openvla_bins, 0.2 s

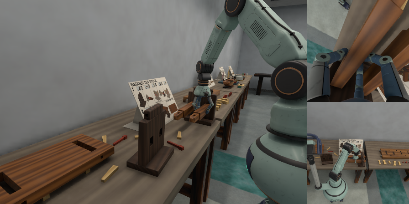R 280 50 1023, -3 97 22, -85 -14 51, 30, tips 0 -35 147, 11 13 142, -11 13 142. Base. Camera 399, 4 -97 -25

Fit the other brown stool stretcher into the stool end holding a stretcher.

128 128 128 128 128 128 56 128 118 130 131 132 129 127 133 129 128 128 128
